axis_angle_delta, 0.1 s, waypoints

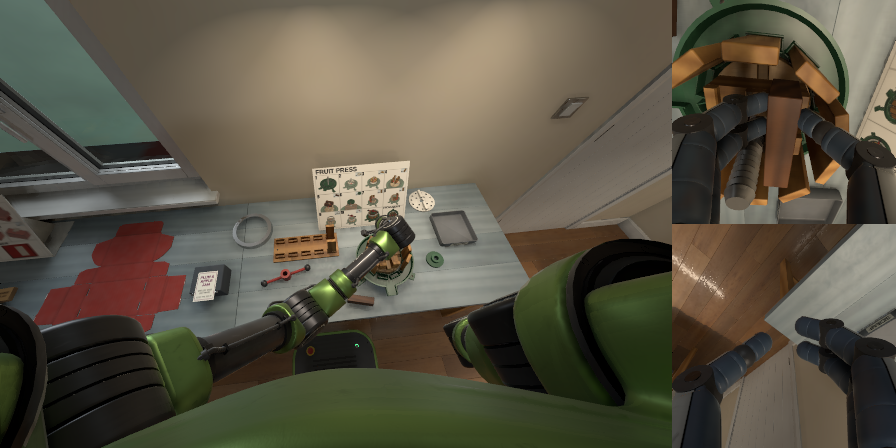R 150 -701 313, 13 -11 -98, 64 77 0, 19, tips 0 -19 145, 12 18 146, -12 18 146. L 462 -215 169, 1 0 -100, 100 2 1, 20, tips 0 18 145, 12 -19 147, -12 -19 147. Base. Head -6 59. Camera 100 -11 950, 51 -5 -86, -10 -99 0

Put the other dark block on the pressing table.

right position: 0.0 0.0 0.0; gripper: 1.9; thumb: 0.0 0.0 0.0; index: 0.0 0.0 0.0; middle: 0.0 -0.1 0.0
left position: 0.0 -0.1 1.0; rotation: 0.60 -0.23 -0.76 0.7; gripper: 0.6; thumb: 0.0 -2.4 -1.2; index: 0.0 2.0 -0.9; middle: 0.0 2.0 -0.8
base: 0.0 0.0 0.0
head: -0.2 0.1
